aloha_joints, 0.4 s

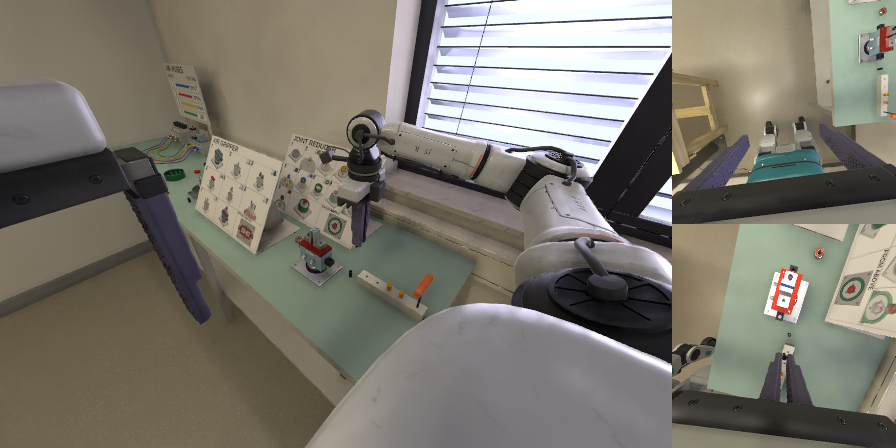R joints 67 82 -58 101 -91 100 11, 395 -475 157, 0 0 -100, 12 -99 0, 9. L joints 124 9 -80 95 -54 100 -87, 304 -25 363, 0 0 -100, 0 -100 0, 128. Torso joints 405. Base. Head -50 35. Camera 127 -68 541, 53 -63 -57, -77 -64 0
[2.170, 0.153, -1.390, 1.665, -0.946, 1.750, -1.515, 1.00, 1.174, 1.437, -1.018, 1.761, -1.589, 1.739, 0.185, 0.07, 0.405, 0.000, 0.000, 0.000, -0.872, 0.611]

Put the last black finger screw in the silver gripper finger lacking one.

[2.170, 0.153, -1.390, 1.664, -0.945, 1.751, -1.515, 1.00, 1.369, 1.135, -1.058, 1.470, -1.697, 1.886, 0.277, 0.00, 0.405, 0.000, 0.000, 0.000, -0.871, 0.612]
